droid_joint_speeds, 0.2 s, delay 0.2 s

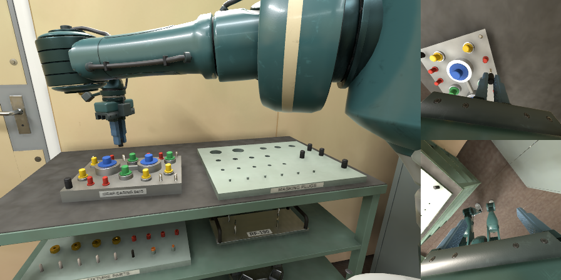R joints 107 53 -83 125 -70 101 -106, 341 -187 248, 0 0 -100, 0 -100 0, 110. L joints 108 103 -106 73 -94 90 -121, 250 701 98, 0 -1 -100, 100 -1 0, 13. Torso joints 417. Base. Camera -270 210 292, 90 33 -29, 34 -94 -1

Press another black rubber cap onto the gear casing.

[0.00, 0.00, 0.00, 0.00, 0.00, 0.00, 0.00, 0.00, -0.10, -0.18, -0.17, -0.71, 0.23, -0.21, -0.54, 0.90, 0.000, 0.000, 0.000, 0.00]
